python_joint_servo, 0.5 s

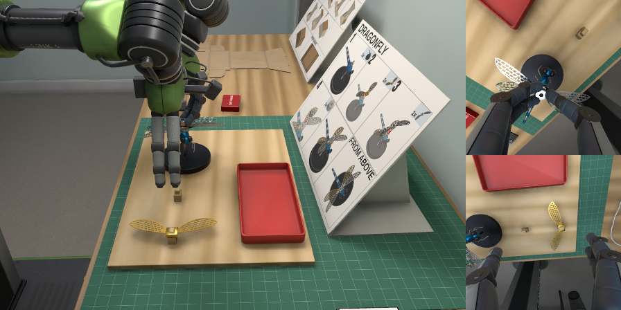R joints 11 5 86 40 -98 83, 492 -227 158, 0 0 -100, -1 -100 0, 126, tips 0 -75 146, 12 74 147, -12 74 147. L joints -25 26 50 33 -99 56, 494 -34 117, -1 1 -100, -84 -54 0, 5, tips 0 11 144, 12 -9 146, -12 -12 146. Torso joints 841. Base. Camera 569 -835 544, 3 84 -54, 100 -4 0
right.servo_j([0.184, 0.092, 1.506, 0.694, -1.702, 1.452])
right.gripper.move(0.126)
right.move_thumb(0.000, -0.075, 0.146)
right.move_index(0.012, 0.074, 0.147)
right.move_middle(-0.012, 0.074, 0.147)
left.servo_j([-0.432, 0.448, 0.881, 0.578, -1.729, 0.981])
left.gripper.move(0.005)
left.move_thumb(0.000, 0.011, 0.144)
left.move_index(0.012, -0.009, 0.146)
left.move_middle(-0.012, -0.012, 0.146)
torso.move(0.841)
base.move(0.000, 0.000, 0.000)

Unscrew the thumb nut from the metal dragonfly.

left.servo_j([-0.427, 0.436, 0.902, 0.599, -1.708, 1.032])
left.gripper.move(0.000)
left.move_thumb(0.000, -0.012, 0.131)
left.move_index(0.012, 0.009, 0.137)
left.move_middle(-0.012, 0.010, 0.134)
